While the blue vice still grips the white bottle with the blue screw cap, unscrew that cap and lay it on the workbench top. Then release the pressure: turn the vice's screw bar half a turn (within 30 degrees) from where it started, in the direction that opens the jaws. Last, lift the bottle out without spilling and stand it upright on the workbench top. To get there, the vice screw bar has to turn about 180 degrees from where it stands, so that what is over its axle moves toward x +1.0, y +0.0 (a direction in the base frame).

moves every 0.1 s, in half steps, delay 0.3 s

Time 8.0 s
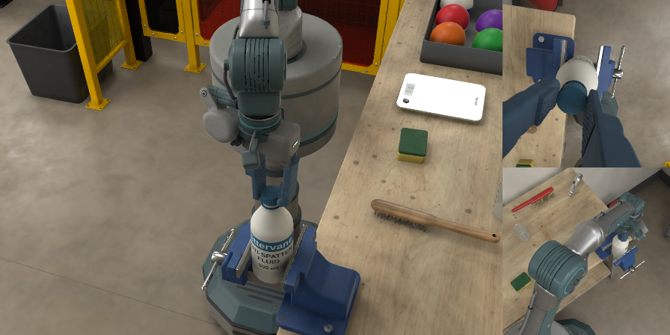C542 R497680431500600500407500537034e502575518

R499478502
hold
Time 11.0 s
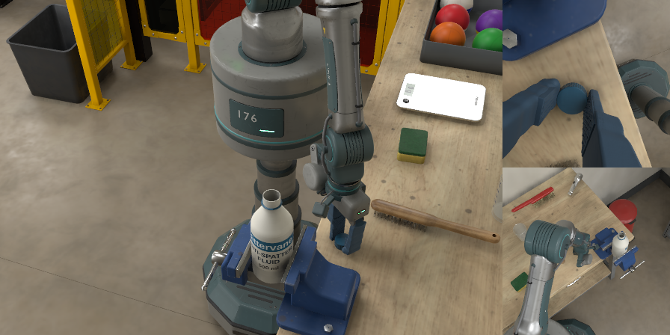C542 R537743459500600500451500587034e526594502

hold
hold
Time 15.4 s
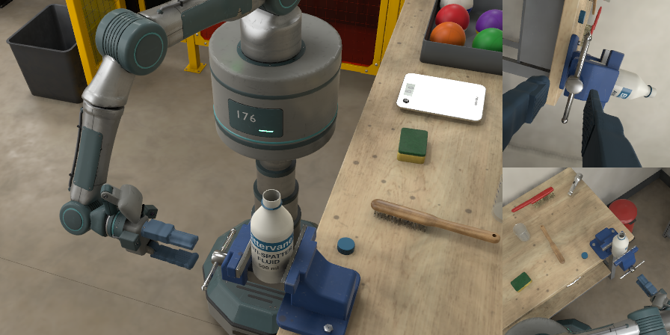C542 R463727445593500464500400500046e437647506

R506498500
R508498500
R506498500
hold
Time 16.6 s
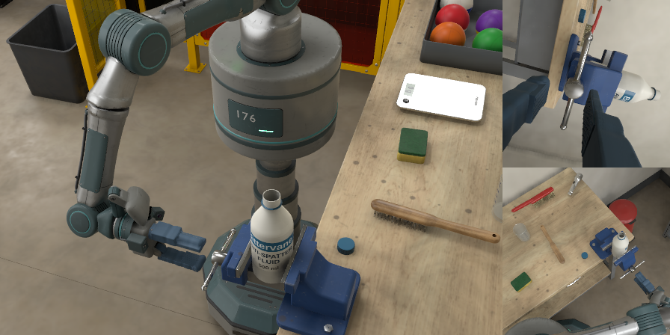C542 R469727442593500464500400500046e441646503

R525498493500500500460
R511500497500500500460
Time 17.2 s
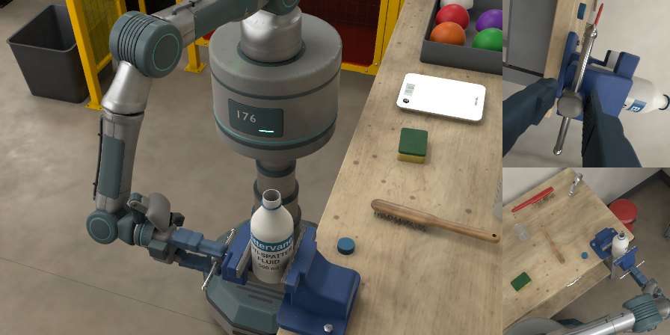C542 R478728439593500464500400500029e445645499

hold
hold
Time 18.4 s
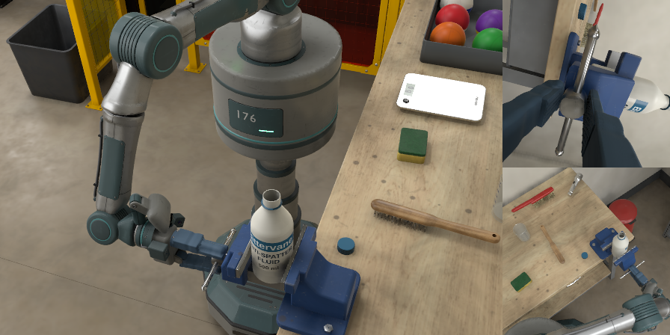C542 R478728439593500464498400494029e445646499

R496506493594500464500
R496508495595500463500
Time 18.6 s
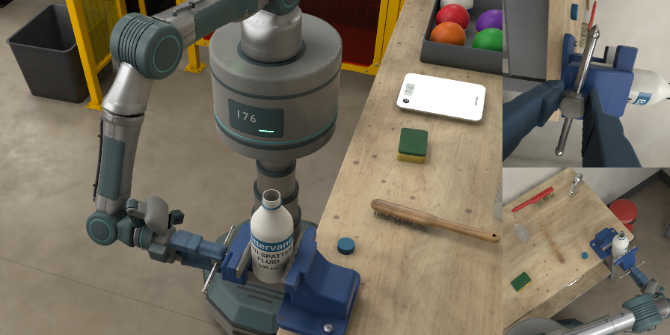C542 R478728438593500464490404473029e446646499

R497510497598502465500
R498512499598502465500
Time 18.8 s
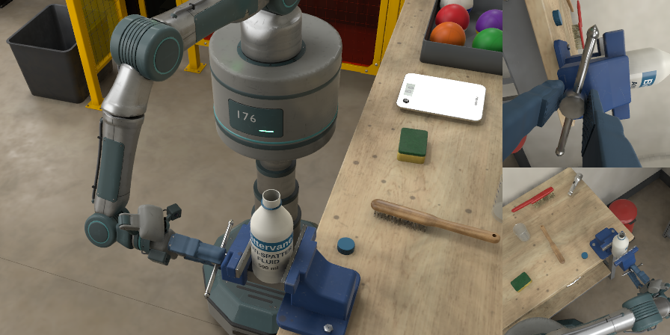C542 R477729437593500464479420444029e446648499

R499512502598502465500
R499512504598502465500
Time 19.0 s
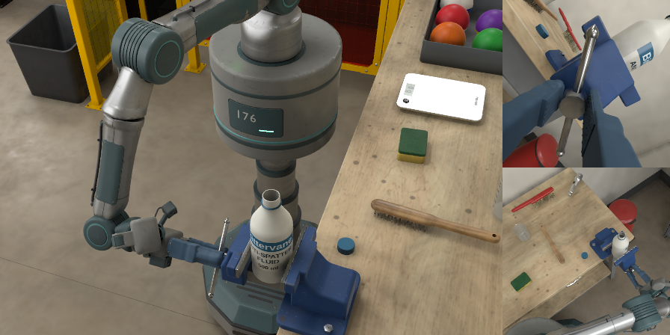C542 R477730436594500465470447421029e446649499

R500512506600502464500
R501512510598502465500
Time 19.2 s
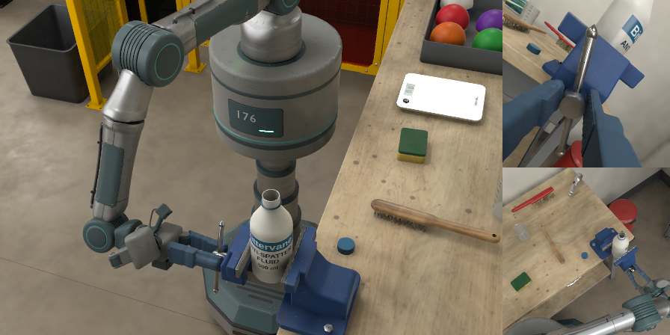C542 R476731435594500465465491407029e446651499

R502510512598502465500
R504508513598502465500
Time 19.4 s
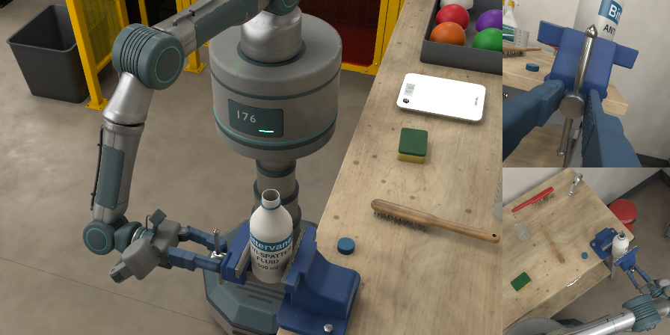C542 R476732435594500465466519408029e446652499

R505506515598502465500
R505504517594500466500
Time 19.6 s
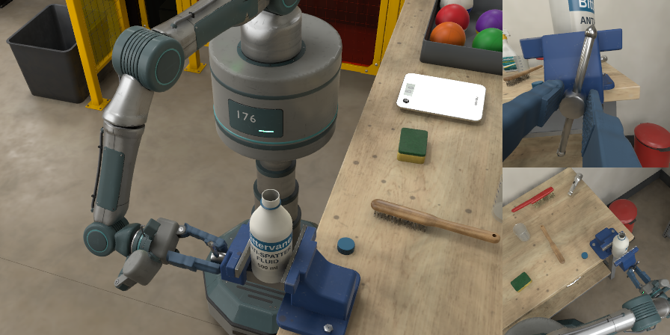C542 R476733436594500465470554421029e445653499

R505500517586500468500
R505498515566500476500
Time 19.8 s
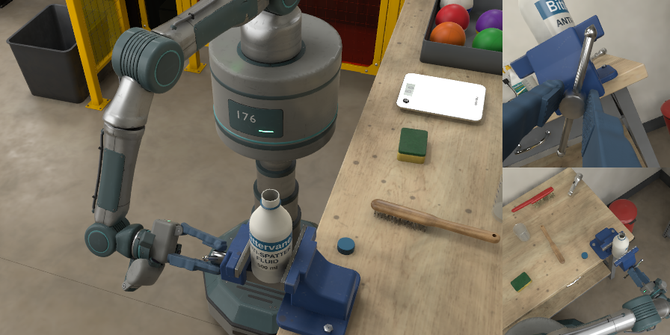C542 R476735437593499464479581445029e445653499

R503496511544498485500
R503496510521498492500
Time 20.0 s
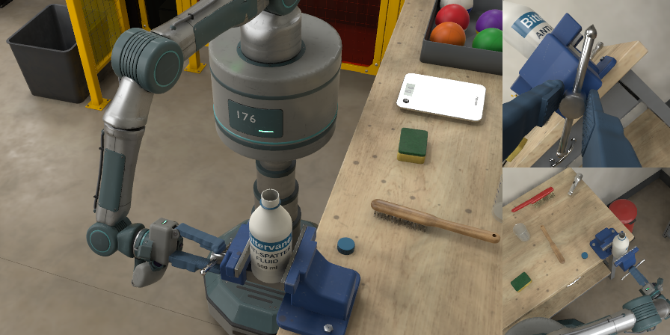C542 R477735438593499464491596474029e445653499

R502496508508498498500
hold
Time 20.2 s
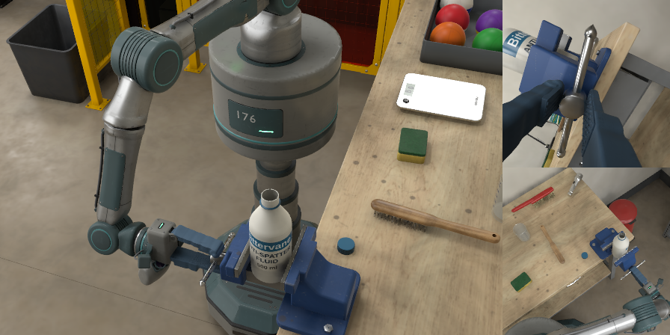C542 R477735438593500464499600496029e445653499

hold
R502496501500500500500
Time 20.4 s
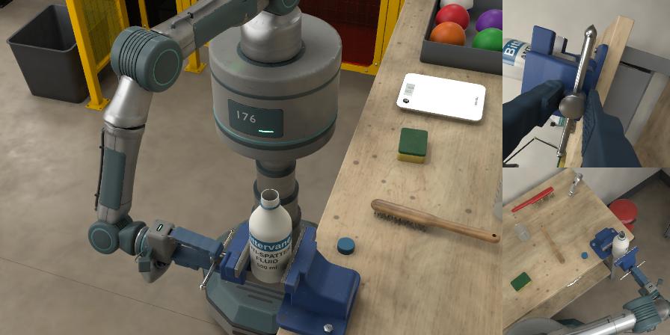C542 R477735439593500464501600501029e445653499

hold
hold
hold
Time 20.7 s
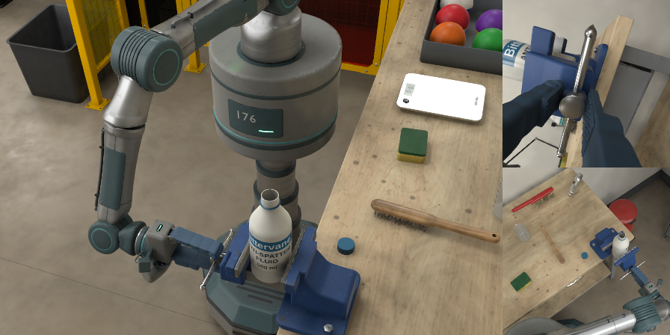C542 R477735439593500464501600502029e445653499

R501496502500500500527
hold
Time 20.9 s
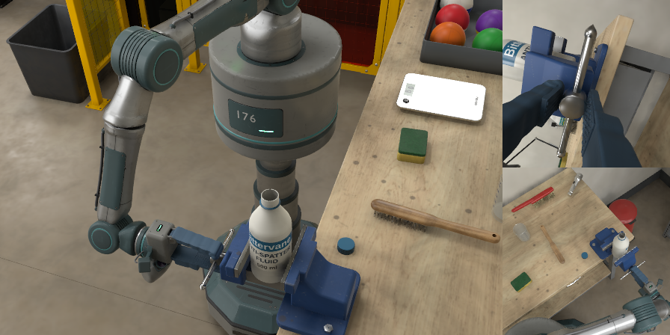C542 R477735439593500464501600501029e445653499

hold
hold
hold
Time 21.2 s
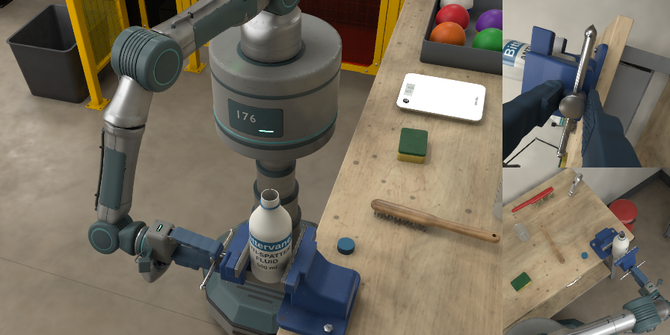C542 R477735439593500464501600502035e445653499

R490498509
R475498516
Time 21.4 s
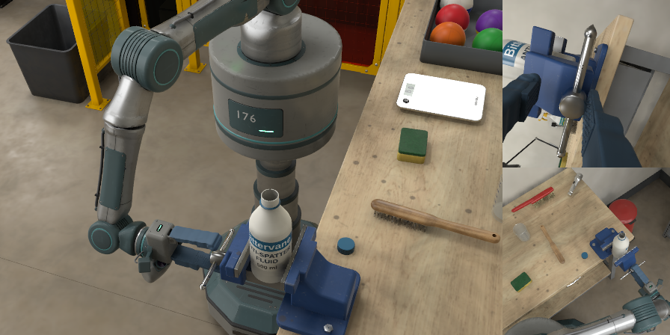C542 R477735439593500464501600502056e445653499

R451502525
R433504528
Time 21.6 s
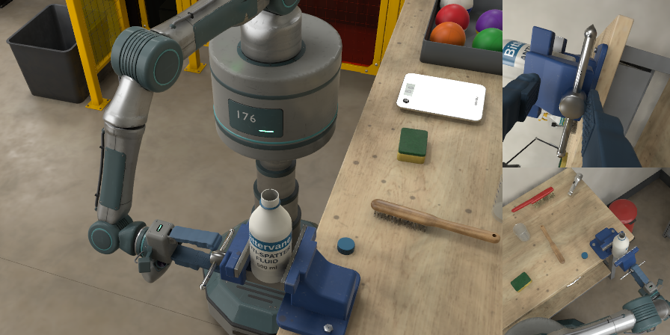C542 R477735439593500464501600501056e444653500

R435496526
R453480516498502501500
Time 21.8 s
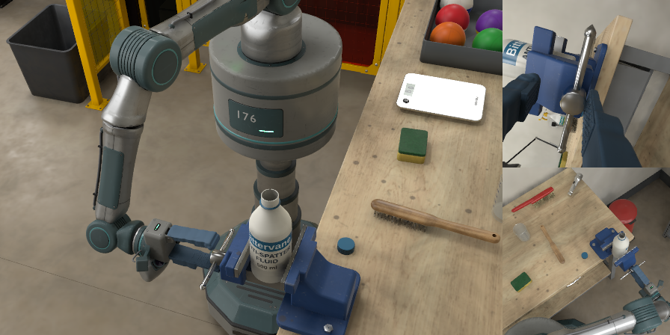C542 R474735440593500464501600501056e442654502

R476458505491502505500
R497436497479502508500
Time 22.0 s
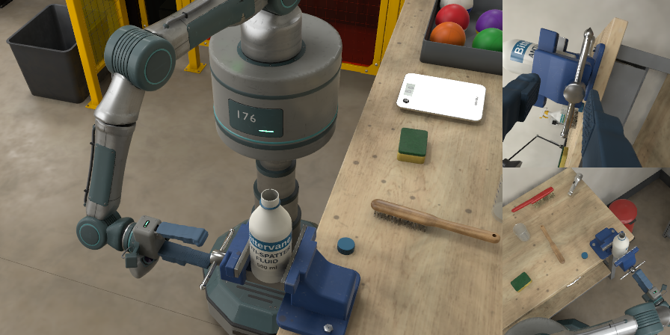C542 R464736444593500464501600502056e438656505

R513412488457502517500
R526390482433504526500
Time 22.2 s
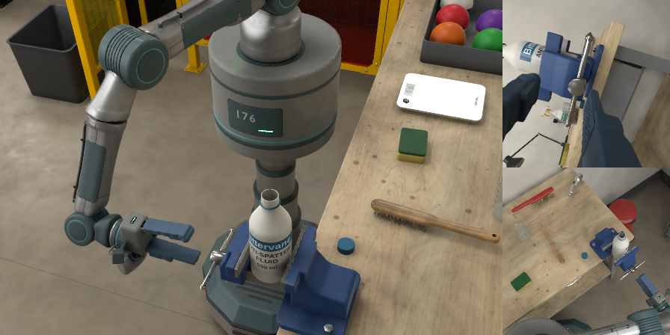C542 R461732445593500462500600499056e436653506

R531376478419506535500
R531374478413506538500
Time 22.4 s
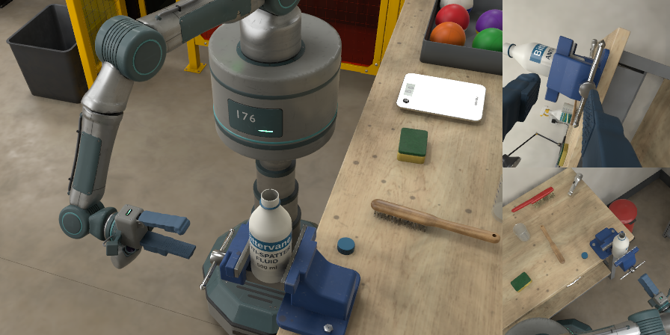C542 R461727444592500462497600492056e437645506

R530378476411504539500
R534384475410502540500
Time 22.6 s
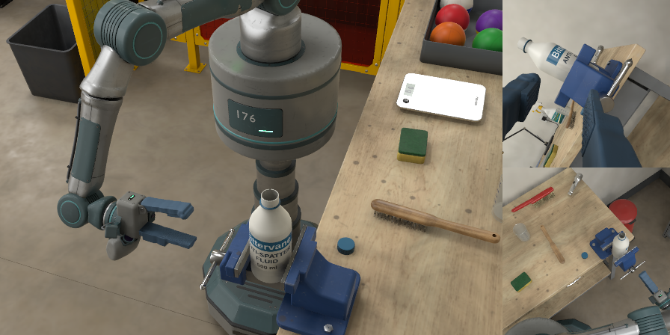C542 R464715442592500460486593466056e440632506

R546396474413500538500
R560408472419496535500
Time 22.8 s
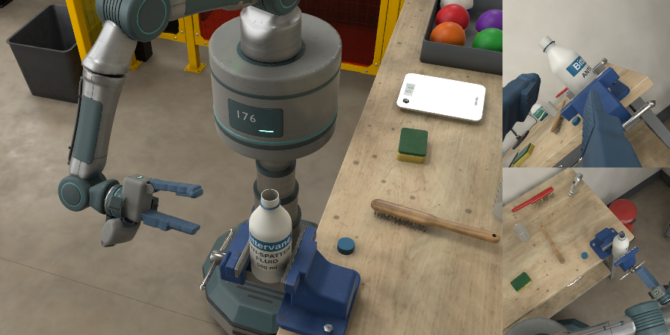C542 R468699439591500458469569435056e444621507

R574428469433492528500
R583448469450488521500
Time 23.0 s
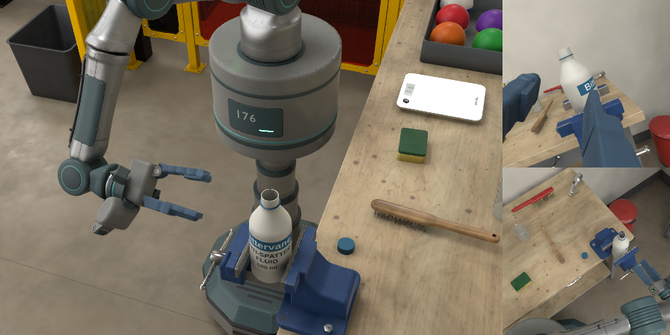C542 R470691437590500457462548421056e449612508

R572470476470490511500
R554482484487494504500
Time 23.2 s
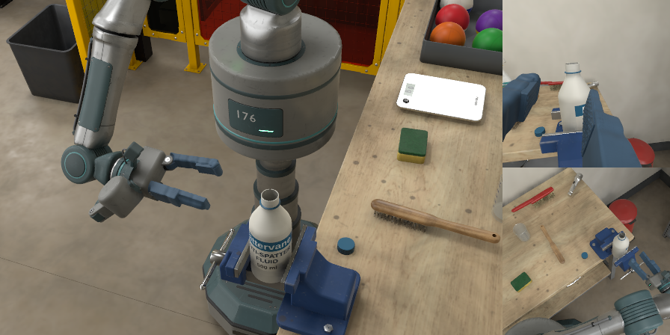C542 R477682433591500459459520411056e454607507

R527492494
hold
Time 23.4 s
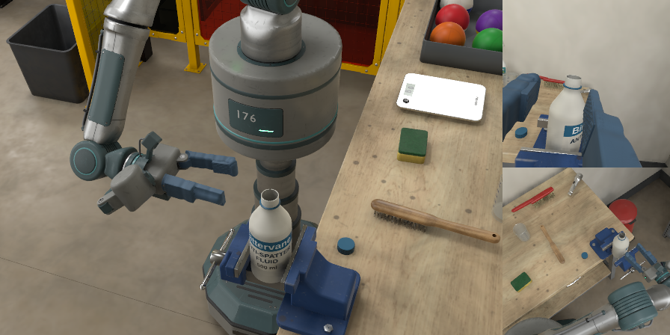C542 R487678429593500463463501407056e459605505

hold
hold
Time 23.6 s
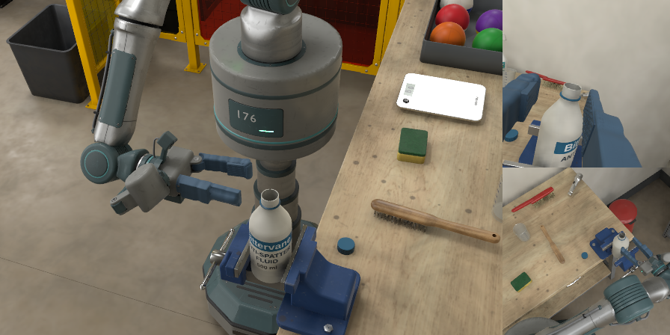C542 R490677428593500464464500407056e461604505

hold
R508498500
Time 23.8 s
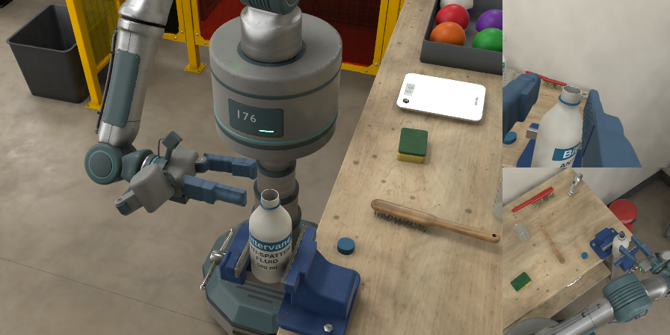C542 R490677428593500464464500407056e461604505

R517498495
R533498490
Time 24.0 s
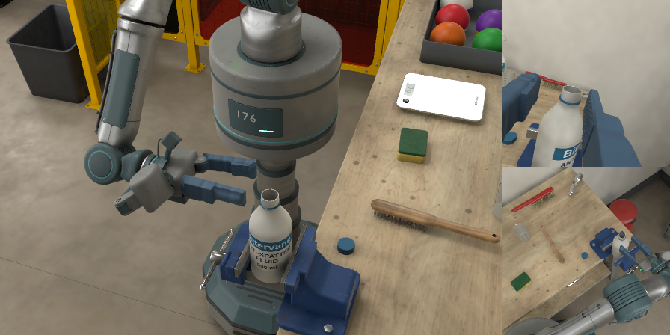C542 R490677428593500464464500407056e461604505

R544498487500500500495
R550498487
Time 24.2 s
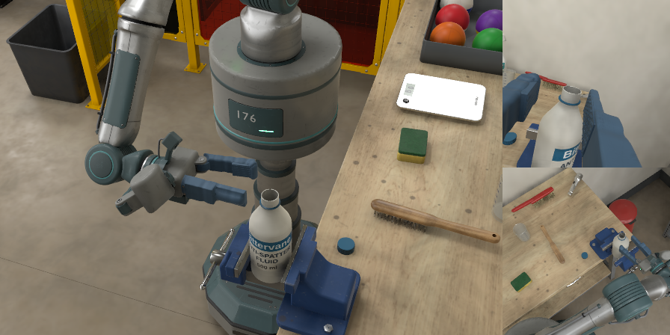C542 R491677428593500464464500407056e462604504

R549496490
R538496493
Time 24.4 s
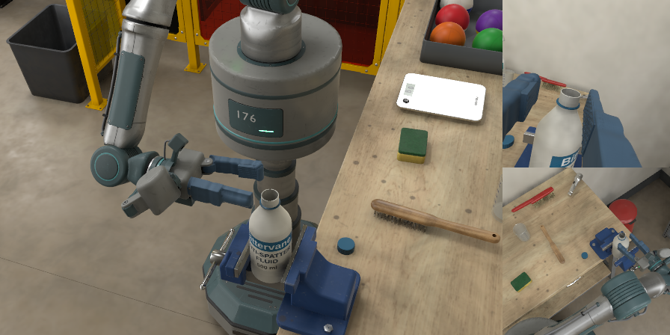C542 R496677426593500464464500407056e464604503

R524498497498500501460
R513498502498500501460
